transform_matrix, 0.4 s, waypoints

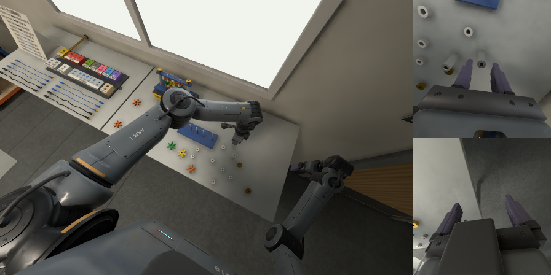R 525 -384 101, 0 0 -100, 0 -100 0, 94. L 533 3 107, 0 0 -100, 100 1 0, 40. Base. Head 28 69. Camera 210 26 850, 32 17 -93, 46 -89 0
right matrix: 1.000 0.000 0.000 0.525 0.000 -1.000 0.000 -0.384 0.000 0.000 -1.000 0.101; gripper: 0.094
left matrix: -0.014 1.000 0.000 0.533 1.000 0.014 0.000 0.003 0.000 0.000 -1.000 0.107; gripper: 0.040
base: 0.000 0.000 0.000
head: 0.482 1.200

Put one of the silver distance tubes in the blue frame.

right matrix: 1.000 0.000 0.001 0.525 0.000 -1.000 -0.001 -0.384 0.001 0.001 -1.000 0.102
left matrix: -0.013 1.000 0.001 0.533 1.000 0.013 0.000 0.001 0.000 0.001 -1.000 0.102; gripper: 0.038
